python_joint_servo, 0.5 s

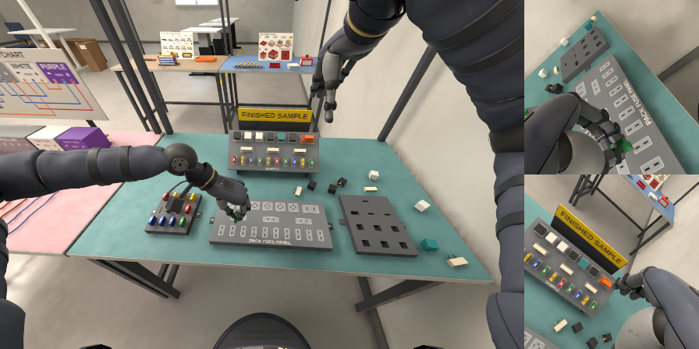R joints 105 33 -59 106 -104 112 -115, 494 -123 399, 0 0 -100, 100 0 0, 96, tips 15 -12 123, 21 106 124, 4 106 125, -13 107 122, -28 104 102. L joints 95 49 -103 118 107 -47 -32, 409 78 106, 1 0 -100, 5 100 0, 0, tips 16 -40 124, 24 -56 125, 5 -55 125, -10 -43 56, -22 -42 51. Torso joints 687. Base. Head 0 45. Camera 131 1 551, 71 0 -71, 0 -100 0
right.servo_j([1.829, 0.579, -1.030, 1.843, -1.815, 1.954, -2.014])
right.gripper.move(0.096)
right.move_thumb(0.015, -0.012, 0.123)
right.move_index(0.021, 0.106, 0.124)
right.move_middle(0.004, 0.106, 0.125)
right.move_ring(-0.013, 0.107, 0.122)
right.move_little(-0.028, 0.104, 0.102)
left.servo_j([1.653, 0.853, -1.789, 2.066, 1.873, -0.825, -0.567])
left.gripper.move(0.000)
left.move_thumb(0.016, -0.040, 0.124)
left.move_index(0.024, -0.056, 0.125)
left.move_middle(0.005, -0.055, 0.125)
left.move_ring(-0.010, -0.043, 0.056)
left.move_little(-0.022, -0.042, 0.051)
torso.move(0.687)
base.move(0.000, 0.000, 0.000)
head.move(0.002, 0.786)

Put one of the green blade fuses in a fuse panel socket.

right.servo_j([1.820, 0.584, -1.033, 1.856, -1.819, 1.949, -2.007])
left.servo_j([1.641, 0.556, -1.821, 2.005, 1.695, -0.688, -0.287])
left.move_thumb(0.015, -0.066, 0.112)
left.move_index(0.020, -0.040, 0.118)
left.move_middle(0.005, -0.043, 0.118)
left.move_little(-0.021, -0.041, 0.051)
torso.move(0.692)
